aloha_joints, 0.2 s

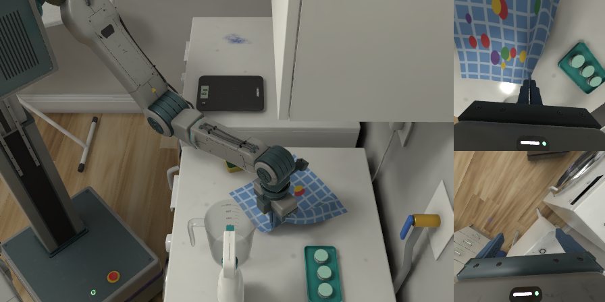R joints 48 0 68 0 -116 0, 724 -240 180, 0 0 -100, 0 100 0, 110. L joints 37 10 67 8 -100 -102, 702 340 68, 7 1 -100, 99 -15 7, 2. Torso joints 865. Camera 1110 -179 1102, -48 43 -76, 69 73 -2
[0.650, 0.174, 1.177, 0.141, -1.753, -1.787, 0.02, 0.832, 0.000, 1.187, -0.001, -2.017, -0.001, 1.00, 0.865]

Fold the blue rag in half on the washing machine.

[0.543, 0.218, 1.435, 0.209, -1.826, -1.783, 0.04, 0.832, -0.001, 1.186, -0.002, -2.016, -0.001, 1.00, 0.865]
